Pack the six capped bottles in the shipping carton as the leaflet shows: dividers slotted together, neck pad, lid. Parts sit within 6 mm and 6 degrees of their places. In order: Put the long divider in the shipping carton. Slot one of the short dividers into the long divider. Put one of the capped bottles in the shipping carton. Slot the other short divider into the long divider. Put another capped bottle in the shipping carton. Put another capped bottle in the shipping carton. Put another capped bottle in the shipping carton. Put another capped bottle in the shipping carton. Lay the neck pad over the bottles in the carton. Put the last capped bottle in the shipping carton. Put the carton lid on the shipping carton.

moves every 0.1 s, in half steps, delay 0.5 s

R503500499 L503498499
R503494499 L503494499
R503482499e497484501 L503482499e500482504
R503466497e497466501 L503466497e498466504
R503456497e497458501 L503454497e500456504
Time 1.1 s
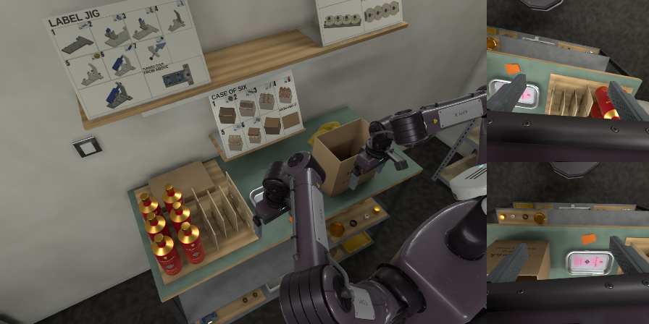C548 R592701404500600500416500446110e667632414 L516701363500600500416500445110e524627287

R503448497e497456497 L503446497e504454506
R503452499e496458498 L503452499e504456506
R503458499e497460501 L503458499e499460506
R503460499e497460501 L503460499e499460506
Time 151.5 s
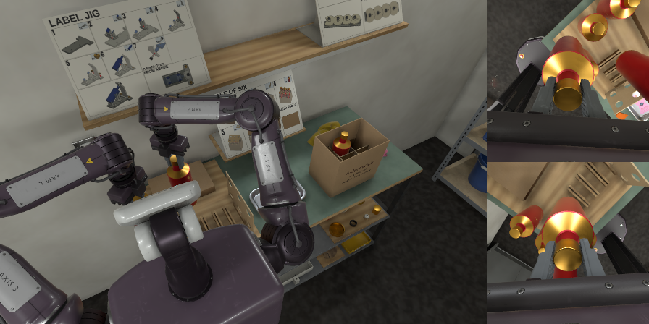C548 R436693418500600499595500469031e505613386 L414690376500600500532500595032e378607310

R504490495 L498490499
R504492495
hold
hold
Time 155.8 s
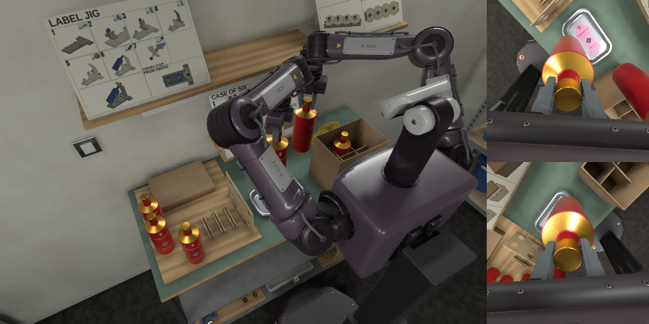C548 R555681477500600500595500468031e619605436 L525681438500600501533499594032e493603364

B500448499
B500451499
B500453500
B499456500
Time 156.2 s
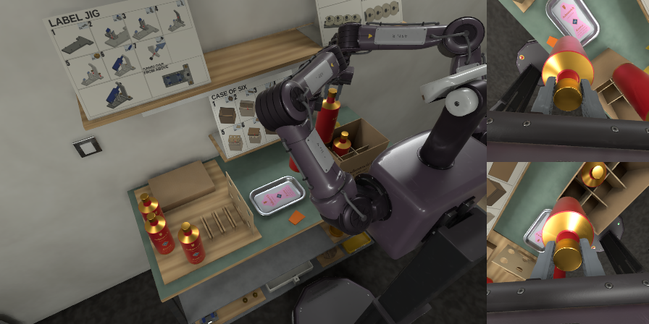C548 R580681489499600500595500468031e644605448 L549681450500600501533499594032e517603376

B499460500
B500464499
B500467499
B500471500
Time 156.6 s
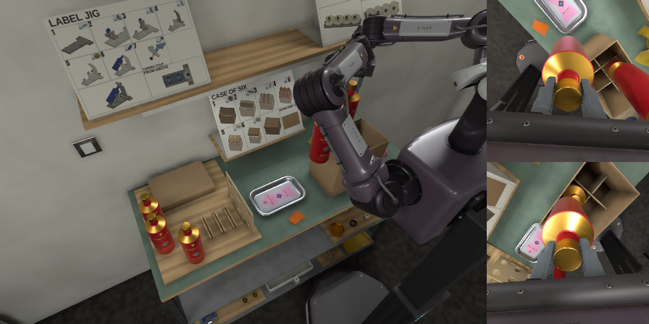C548 R601681500499600500594500467031e665605458 L570681461500600501533499594032e538603387

B500475500
B500480500
B500484500
B500488500
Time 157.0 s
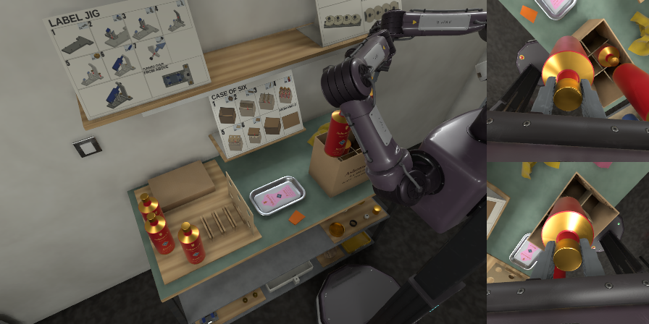C548 R618681508499600500594501467031e685605468 L588681469500600501533499594032e558603397

B500492500
hold
hold
hold
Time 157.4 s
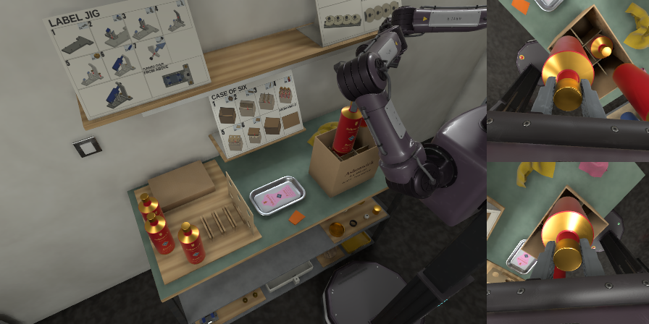C548 R626681512499600500594500467031e692605471 L596681473500600500533500594032e565603401

hold
hold
hold
hold
